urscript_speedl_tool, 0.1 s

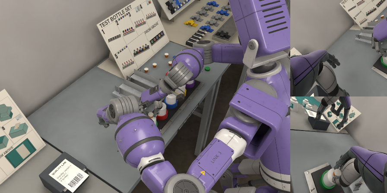R 14 830 755, 0 100 0, -100 0 1, 14, tips 16 30 125, 24 61 126, 6 57 123, -10 42 56. L -119 771 635, 0 100 0, 63 0 -78, 80, tips 15 1 124, 24 -94 126, 6 -94 125, -10 -40 66. Base. Camera 922, -1 70 72, 100 1 0

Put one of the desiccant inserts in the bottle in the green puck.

speedl(in_tool([0.000, 0.000, 0.000, 0.00, 0.00, 0.00]), a=5) # right
rq_move(178) # right
set_thumb([-0.001, -0.072, 0.000]) # right
set_index([0.001, 0.062, 0.001]) # right
set_middle([-0.001, 0.092, 0.008]) # right
set_ring([-0.001, -0.002, 0.035]) # right
speedl(in_tool([0.000, 0.000, 0.000, 0.00, 0.00, 0.00]), a=5) # left
rq_move(45) # left
set_thumb([0.000, 0.000, 0.000]) # left
set_index([0.000, 0.000, 0.000]) # left
set_middle([0.000, 0.000, 0.000]) # left
set_ring([0.000, 0.000, 0.000]) # left
set_base([0.000, 0.000, 0.00])
